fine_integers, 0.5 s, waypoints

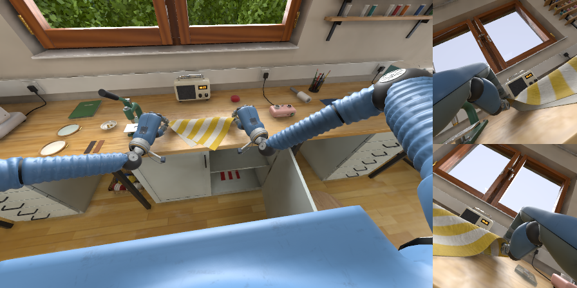R 812 -229 878, 82 14 -56, 55 9 83, 0, tips 22 62 197, 31 84 200, 11 70 106, -18 67 95. L 812 192 879, 80 -22 -56, -54 14 -83, 0, tips 25 -62 198, 30 -84 201, 11 -72 102, -18 -69 90. Head -8 46. Camera 101 -11 1414, 68 -10 -73, -14 -99 0
81241,-22909,87843,15108,17884,9560,0,2199,6239,19678,3104,8416,20030,1077,7031,10632,-1831,6654,9493,81174,19167,87921,-14408,18714,-9990,0,2479,-6172,19810,3040,-8436,20062,1080,-7189,10157,-1849,-6900,9032,-1392,8040

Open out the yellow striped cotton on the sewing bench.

80968,-22910,87479,15117,17906,9543,1163,2632,4818,19830,2838,10068,19978,1083,7018,11935,-1832,6470,10703,80870,19160,87593,-14420,18720,-9973,0,3043,-9447,18498,3730,-4915,18484,1081,-7117,10184,-1848,-6910,9034,-1398,8039
